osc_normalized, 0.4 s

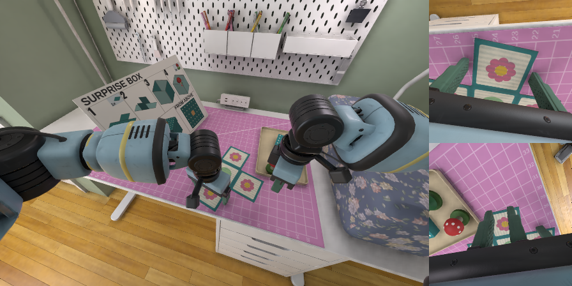R 439 -196 96, 0 0 -100, -78 62 0, 22. L 474 -16 16, 7 -6 -100, 62 78 0, 97. Base. Camera 239 -7 467, 70 -6 -71, -9 -100 0

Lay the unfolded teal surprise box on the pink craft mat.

[0.000, 0.000, 0.000, 0.000, 0.000, 0.000, 0.60, 0.014, 0.010, 0.136, 0.000, 0.001, -0.049, -0.75, 0.000, 0.000, 0.000]
